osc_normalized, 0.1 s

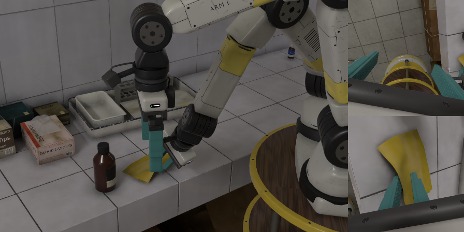R 549 6 23, 46 -37 -81, 65 -48 59, 21. L 500 344 292, 0 0 -100, 35 -94 0, 110. Camera 313 1187 841, 15 -87 -48, -98 -17 2

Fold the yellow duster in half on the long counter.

[-0.026, 0.023, 0.065, 0.000, -0.002, -0.007, 0.58, 0.000, 0.003, -0.001, 0.000, 0.000, 0.000, -1.00]
